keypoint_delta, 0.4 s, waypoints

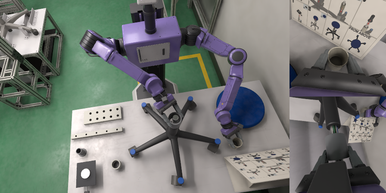R 68 847 294, 49 57 -66, 81 0 59, 63. L 454 1159 239, 44 58 -69, -84 0 -54, 56. Base. Camera 1211, -8 89 45, 100 9 0

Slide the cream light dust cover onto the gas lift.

R500602500508500506491500494 L500501500509500505492500494 B500500500
